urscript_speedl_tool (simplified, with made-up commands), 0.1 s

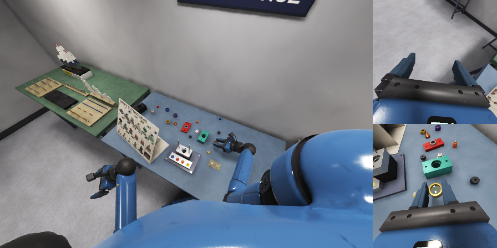R 214 790 424, -66 55 51, 61 0 79, 34. L -424 645 121, -80 57 -19, -24 0 97, 94. Base. Camera 1646, 0 80 60, 100 0 0

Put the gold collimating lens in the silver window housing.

right: speedl(in_tool([0.249, -0.064, 0.046, 0.11, 0.00, -0.04]), a=5)
right: rq_move(255)
left: speedl(in_tool([0.000, 0.000, 0.000, 0.00, 0.00, 0.00]), a=5)
left: rq_move(0)
set_base([0.000, 0.000, 0.00])
